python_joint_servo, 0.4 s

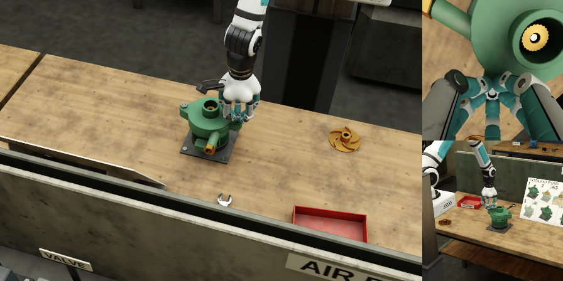R joints 14 40 112 0 28 -171, 528 -120 135, 0 0 -100, -92 40 0, 13, tips 0 -14 145, 12 -4 146, 9 11 146, -9 13 147, -14 -5 146. Torso joints 830. Base. Camera 1416 53 1090, -62 -17 -76, -27 96 1
arm.servo_j([0.251, 0.692, 1.952, 0.001, 0.496, -2.979])
arm.gripper.move(0.013)
arm.move_thumb(0.000, -0.014, 0.145)
arm.move_index(0.012, -0.004, 0.146)
arm.move_middle(0.009, 0.011, 0.146)
arm.move_ring(-0.009, 0.013, 0.147)
arm.move_little(-0.014, -0.005, 0.146)
torso.move(0.830)
base.move(0.000, 0.000, 0.000)

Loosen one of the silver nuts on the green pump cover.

arm.servo_j([0.250, 0.694, 1.951, 0.000, 0.499, -2.794])
arm.gripper.move(0.015)
arm.move_thumb(0.000, -0.015, 0.145)
arm.move_index(0.013, -0.005, 0.146)
arm.move_middle(0.010, 0.011, 0.146)
arm.move_ring(-0.010, 0.013, 0.147)
arm.move_little(-0.015, -0.004, 0.147)
